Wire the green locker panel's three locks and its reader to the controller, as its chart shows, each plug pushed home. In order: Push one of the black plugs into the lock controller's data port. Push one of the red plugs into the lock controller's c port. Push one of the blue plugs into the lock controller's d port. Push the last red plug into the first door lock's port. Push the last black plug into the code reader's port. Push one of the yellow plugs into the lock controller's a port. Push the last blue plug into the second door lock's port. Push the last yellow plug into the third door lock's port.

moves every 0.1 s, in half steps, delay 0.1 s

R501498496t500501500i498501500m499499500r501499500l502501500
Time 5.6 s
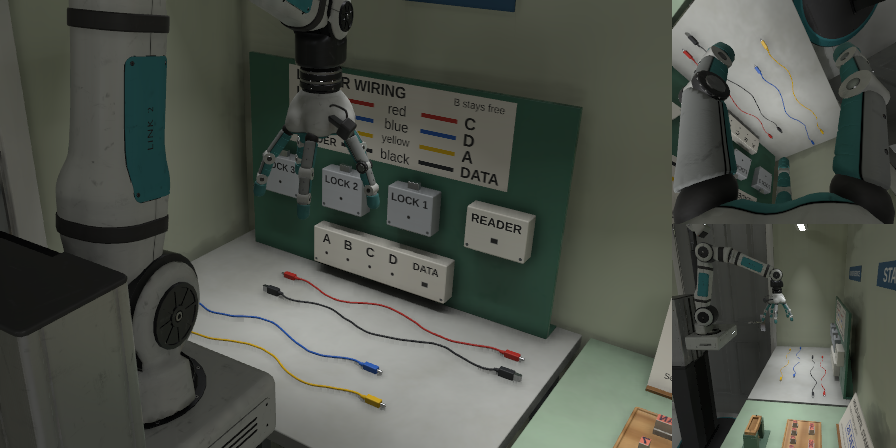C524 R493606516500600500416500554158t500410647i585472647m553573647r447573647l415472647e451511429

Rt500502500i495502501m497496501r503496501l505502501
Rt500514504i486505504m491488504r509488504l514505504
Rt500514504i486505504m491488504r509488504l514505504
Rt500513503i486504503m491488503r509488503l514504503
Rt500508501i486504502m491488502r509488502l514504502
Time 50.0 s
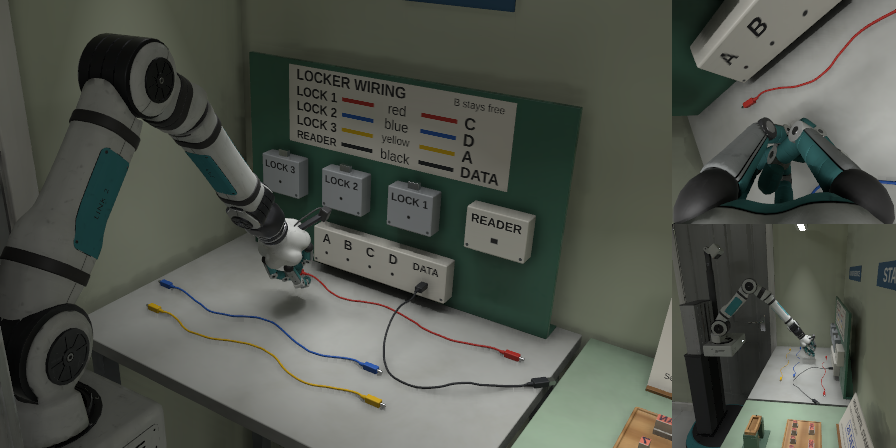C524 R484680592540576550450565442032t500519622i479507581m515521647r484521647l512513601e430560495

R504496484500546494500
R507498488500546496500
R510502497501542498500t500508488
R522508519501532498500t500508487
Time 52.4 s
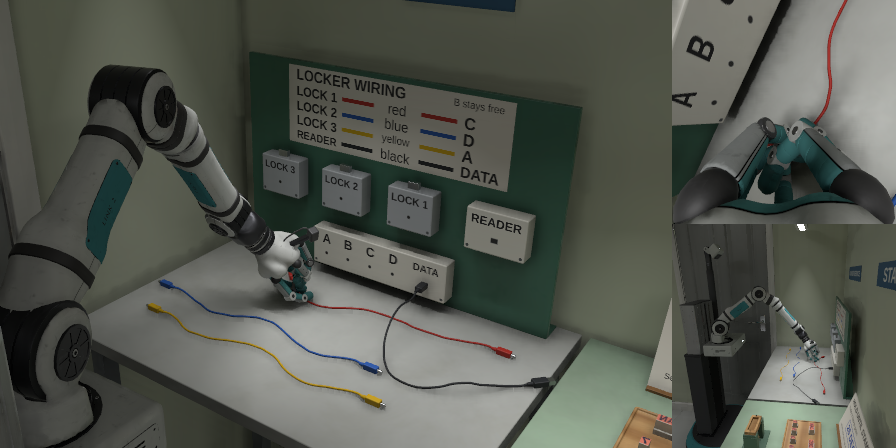C524 R487691596561574528433567469031t500519622i479507581m515520647r484520646l512513601e428573510

R479456466
R483454472t500508488
R488464476t500508487
R494478487t500508486
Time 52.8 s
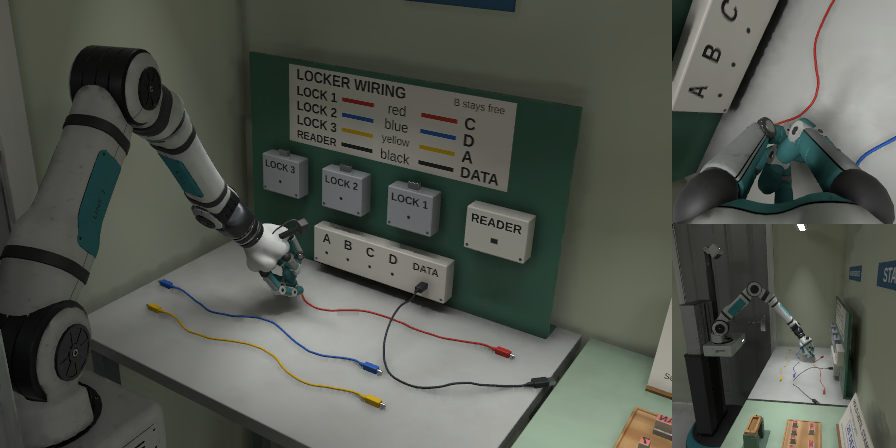C524 R483683590561574529433567469031t500519623i479507581m515521647r484521646l511513601e425565503

hold
Rt500507489
hold
hold
R499496497500490500500t500508488
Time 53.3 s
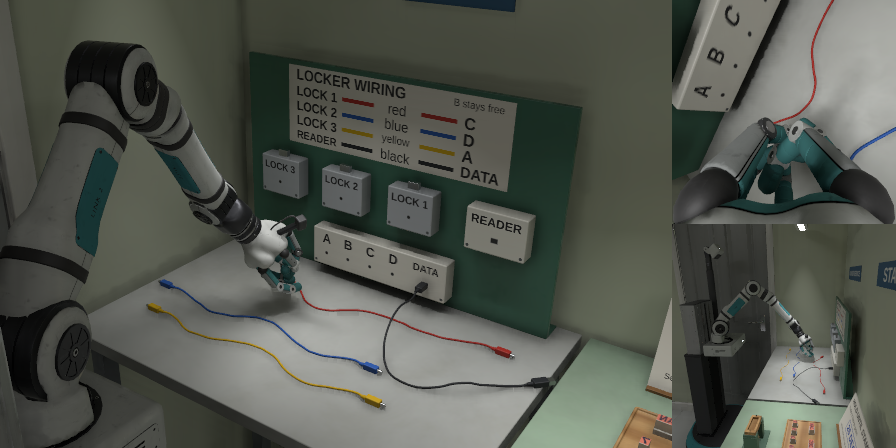C524 R482682589561574528433567469031t500519623i479507581m515521647r484521647l511513601e424563501

R499494497499480502500t500508487
R496490499499470502500t500508485
R494488500499462502500t500508486
R494488498499458504500t500507489
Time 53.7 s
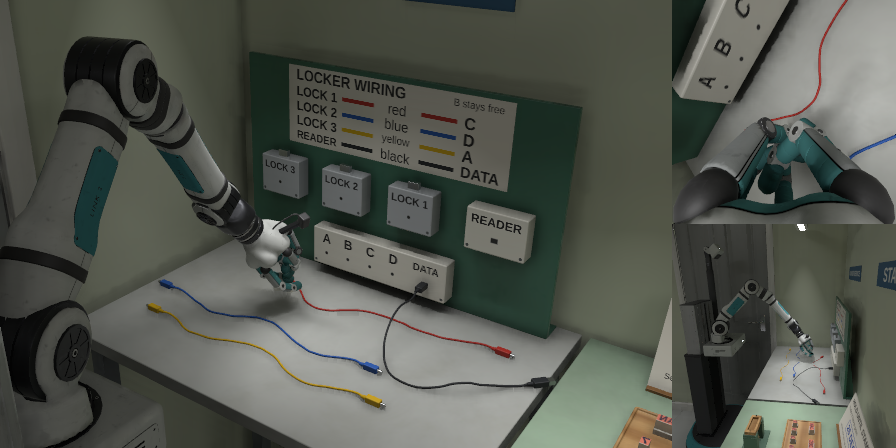C524 R481681589555575538439566457031t500519622i479507581m515521647r484521647l512513601e425560497

R494488500500456504500
R494488500500456504500
R492490499499458504500t500508488
R496488500499468504500t500508487
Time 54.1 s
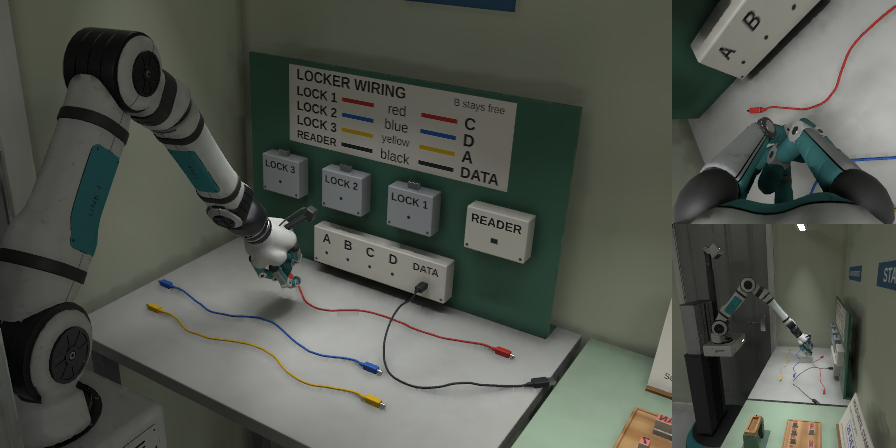C524 R479678590537576553455564438031t500519623i479507581m515521647r484521647l511513601e428557491

R496492499499478502500t500508485
R496496499499482502500t500508484
R498494499501484503500
R500492500502484501500t500508488
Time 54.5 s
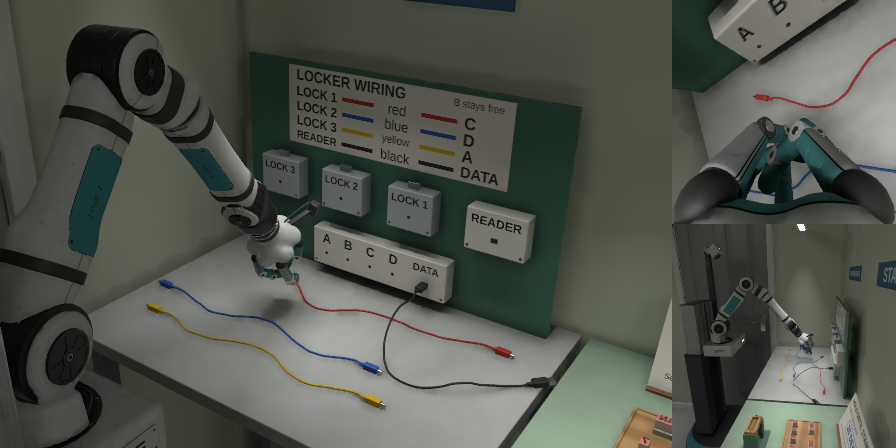C524 R478677591526578557465563431031t500519621i479507581m515521647r484521647l512513601e430556490

R498492499504478500500
R494492498506468500500
R494488500506460500500
R496488500504456500500t500508487
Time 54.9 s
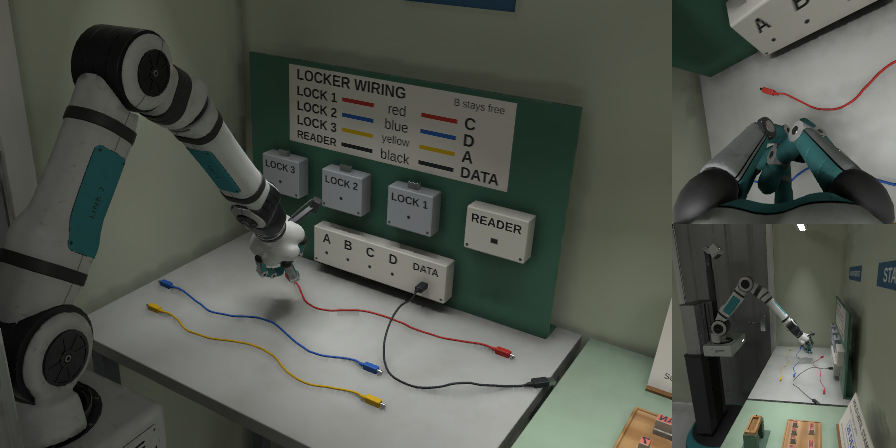C524 R476676591514576564480565427031t500519623i479507581m515521647r484521647l511513601e433556488

R493488502504454500500t500508486
R493488502504454500500t500509484
R495492502503454499500
R496496509501452498500t500508488
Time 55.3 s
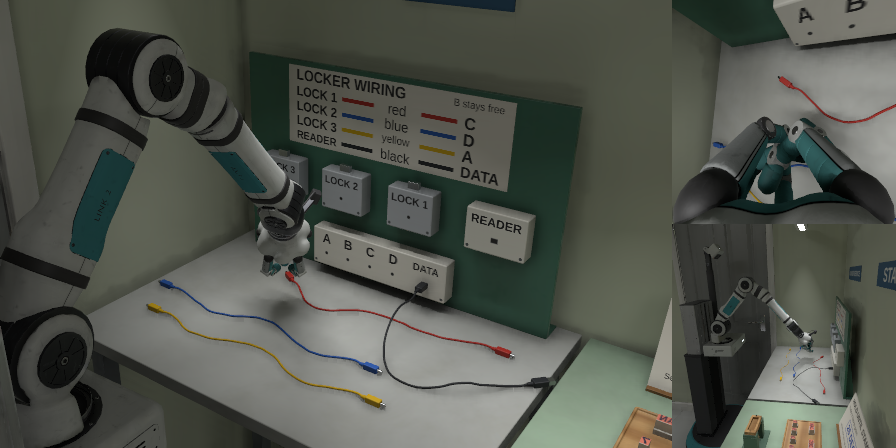C524 R474674592495574567503567426031t500519622i479507581m515521647r484521647l511513601e437558488

R506510528501458498500
R520534553501470498500
R524544559500484500500
R521534547t500508487
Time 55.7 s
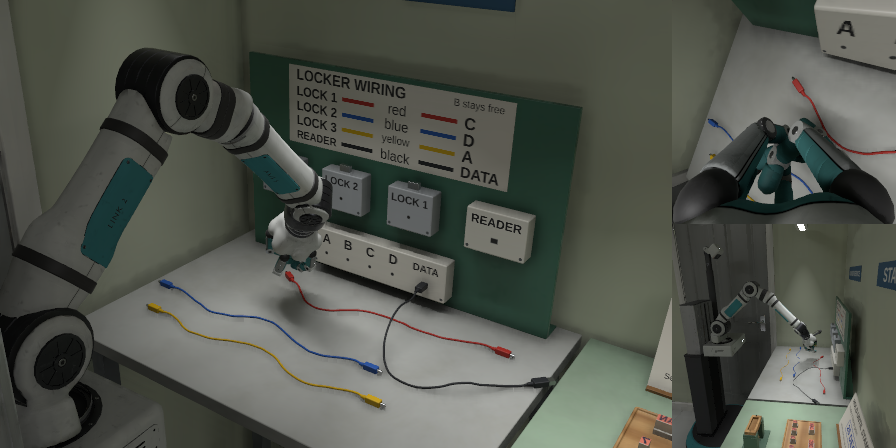C524 R476679601475575562527567431031t500519623i479507581m515521647r484521647l511513601e446570498

R514516525t500508485
Rt500508486
R502496501t500507489
hold
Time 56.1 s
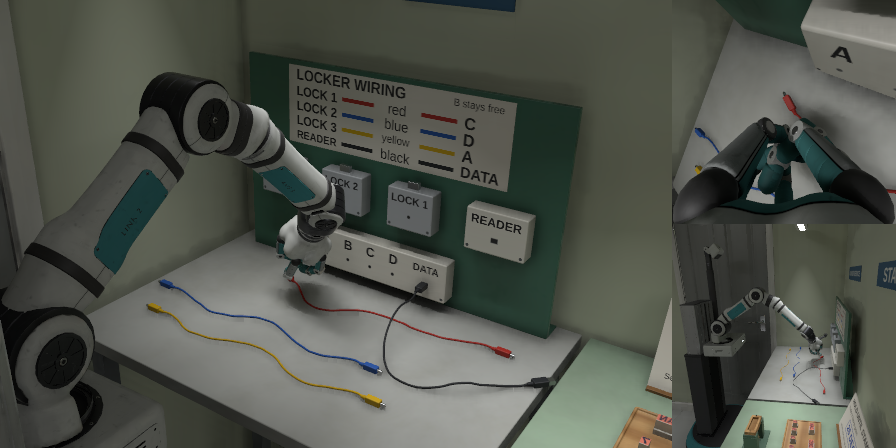C524 R478682606474574562528567431031t500519622i479507581m515521647r484521647l511513601e448574500

hold
Rt500508488
Rt500508487
Rt500508485
Rt500508484
hold
Rt500508488
R496502505
R491508518501498498500
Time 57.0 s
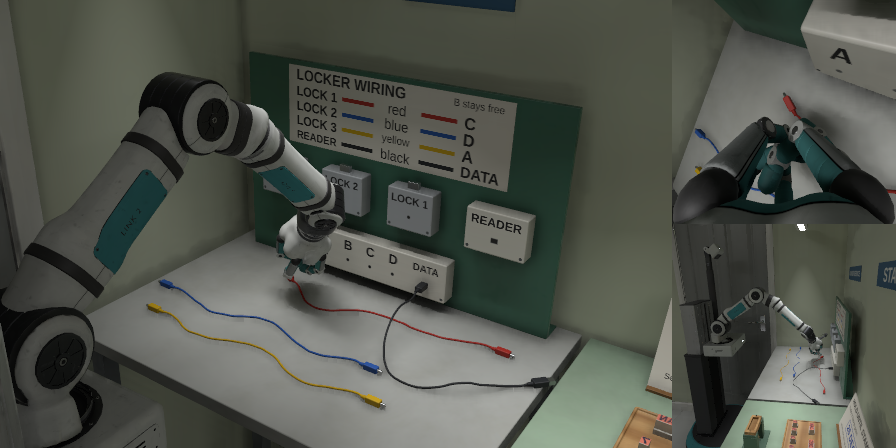C524 R478682606475574562528567431031t500519622i479507581m515521647r484521647l511513601e448574501

R487516527
R484520530500498500500t500508487
R486522525t500508486
R492522516502498501500t500508484
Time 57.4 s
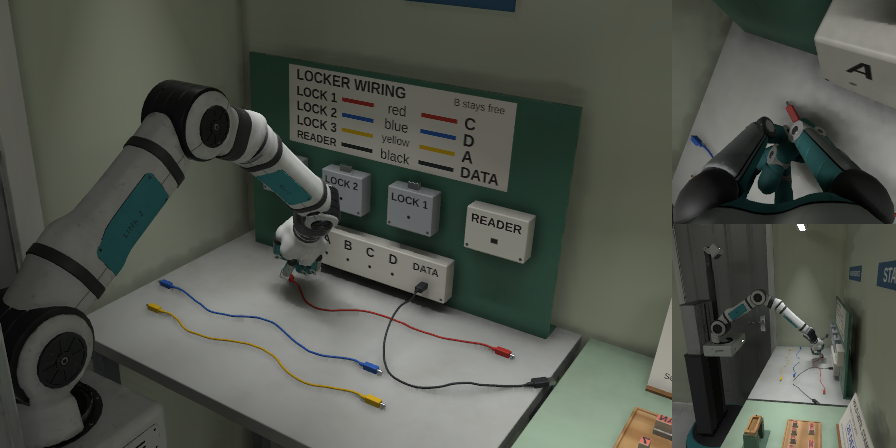C524 R476686612474575561529567431031t500519623i479507581m515521647r484521647l511513601e447578504

R497520507
R500516500t500508488
R501510498
hold
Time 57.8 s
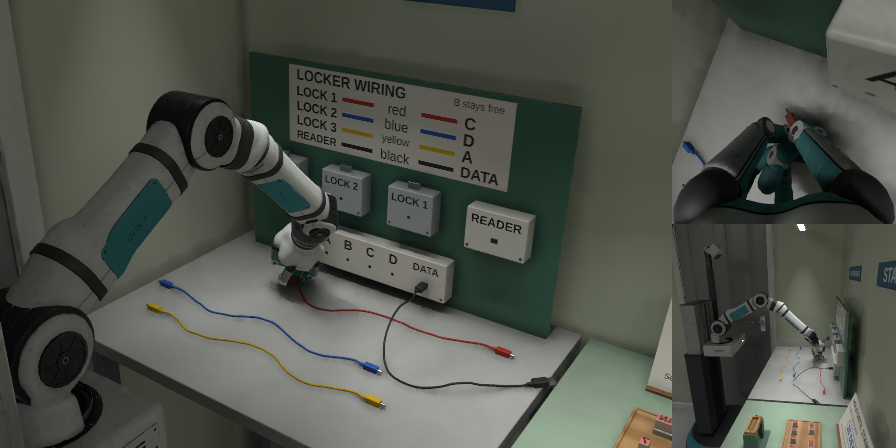C524 R475691614473574561529567432031t500519622i479507581m515521647r484521647l511513601e448582507

R501498498
Rt500508487
Rt500508486
Rt500508484m496495500r504495500
Rm493491496r506492497
Rt500508488m493490495r507491496
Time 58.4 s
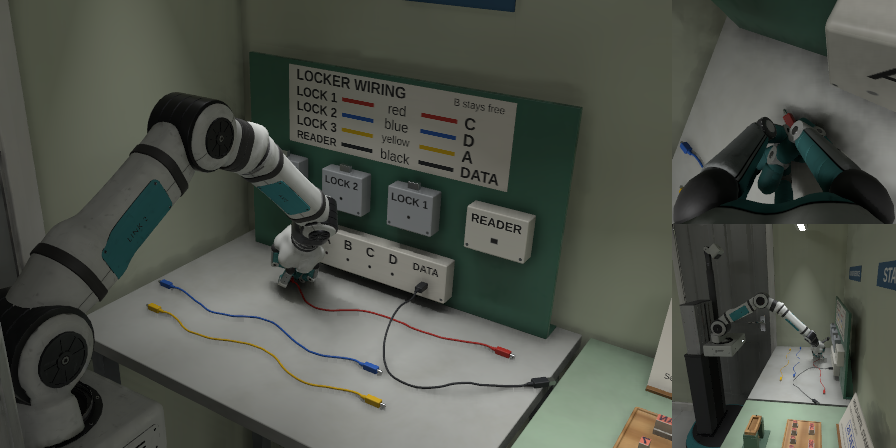C524 R475691614473574562529567432026t500519621i479507581m513517647r487517646l511513601e448583507

Rm492490493r508490494
Rm491491493r510491493
Rm489493493r512493493
Rt500508487m486495493r514496493
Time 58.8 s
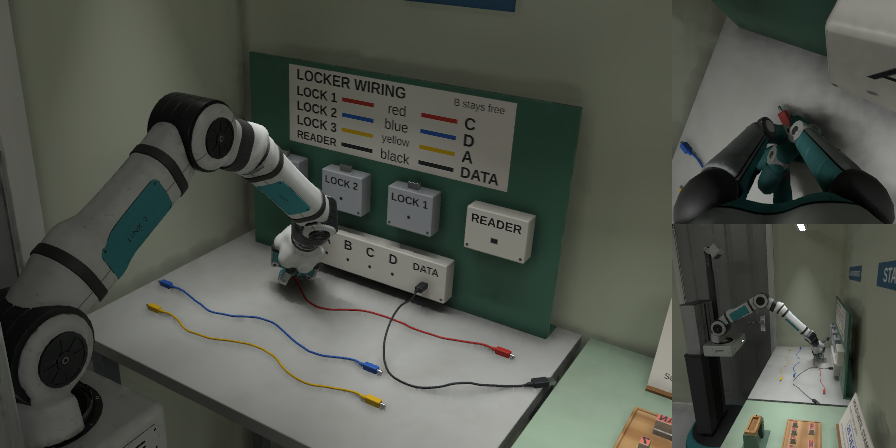C524 R475691614473574562529567432016t500519623i479507581m512508642r489509642l511513601e448583507

Rt500508485r514496493
Rt500508486
hold
hold
R500476496
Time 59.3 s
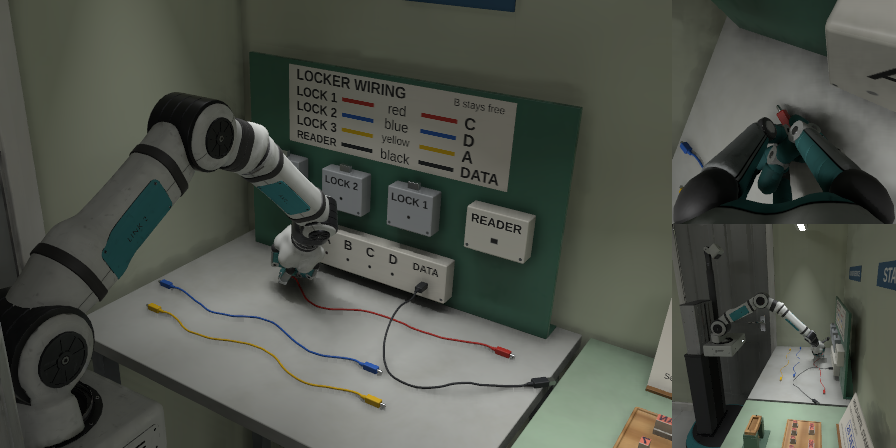C524 R475691614473574562529567432015t500519622i479507581m511508642r489508642l511513601e448583507

R495454490
R481442467
R470442445500504500500
R485454438503520497500
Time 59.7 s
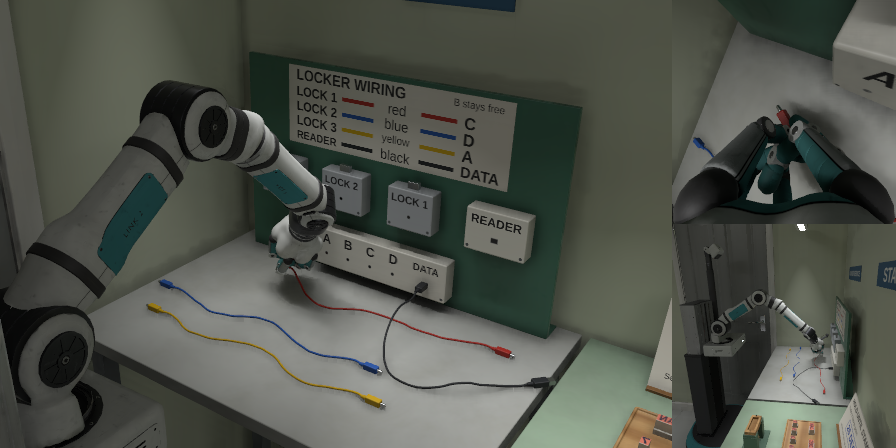C524 R473684611474574562529567432015t500519622i479507581m511508642r489508642l511513601e446576503

R510474442505536491500
R531490452502544488500
R544498464499546485500
R551502468496546483500
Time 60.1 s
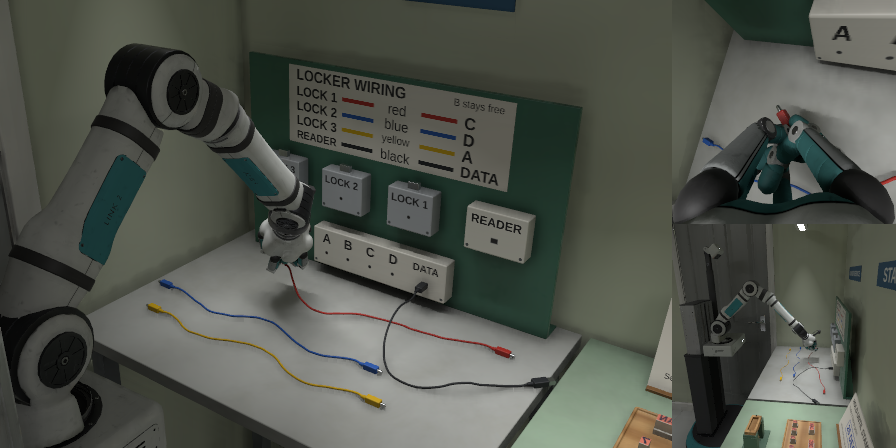C524 R474677600493573568517568429015t500519622i479507581m511508642r489508642l511513601e439562493

R552502466491546484500
R554502467489546485500
R555500470489546485500
R555500470489544483500
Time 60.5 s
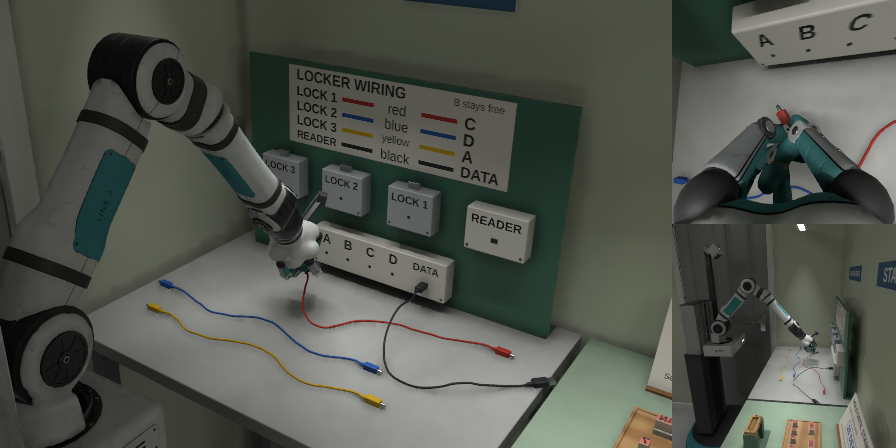C524 R487678592525576561498563422015t500519622i479507581m511508642r489508642l511513601e435559491

R553500473489544483500
R556504489491542486500
R557508507489538489500
R552512527491526495500
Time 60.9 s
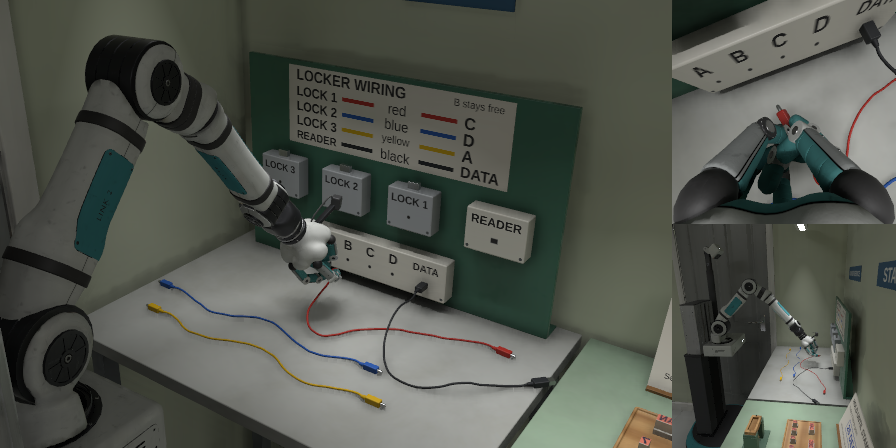C524 R500679587550576542479558421015t500519622i479507581m511508642r489508642l511513601e434561494

R542512540496514499500
R535510537
R525506529
R513502516
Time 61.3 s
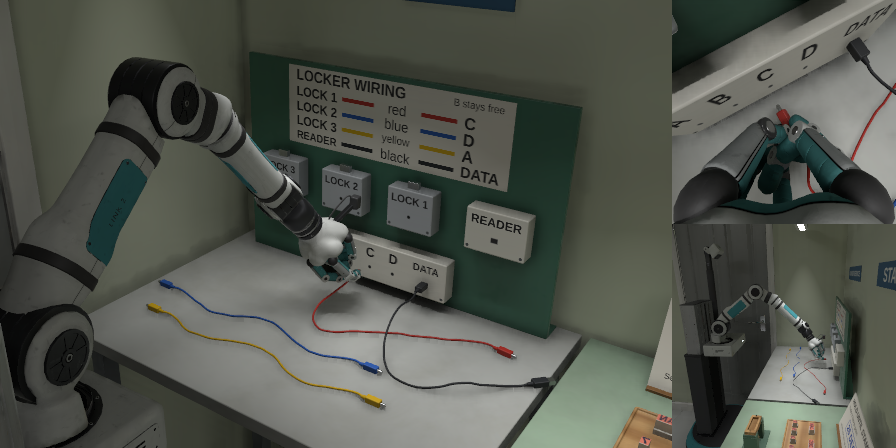C524 R510682595556576532469555422015t500519622i479507581m511508642r489508642l511513601e439571504

hold
hold
R501498498501500498500
hold
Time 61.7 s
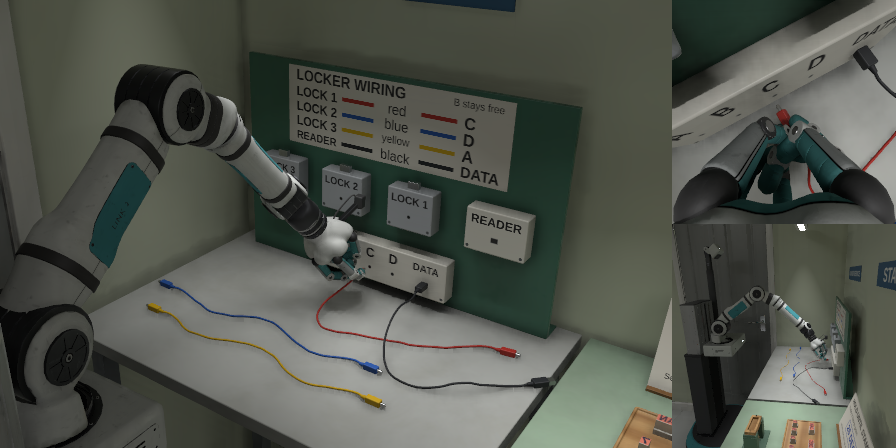C524 R511682596557576532470555422015t500519622i479507581m511508642r489508642l511513601e439572504

hold
hold
R503498497
R507498498499502502500
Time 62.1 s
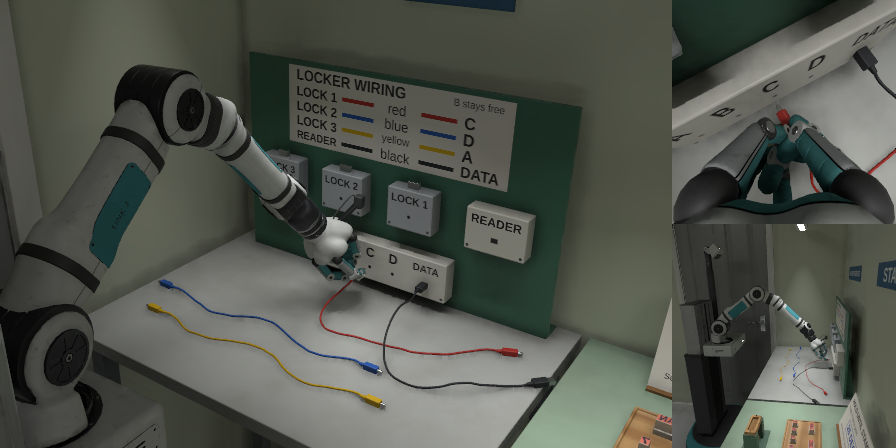C524 R511682596557576532470555422015t500519622i479507581m511508642r489508642l511513601e439572504

R508498501499504502500
R506498500497504501500
R506496500497502501500
R506496502499502502500
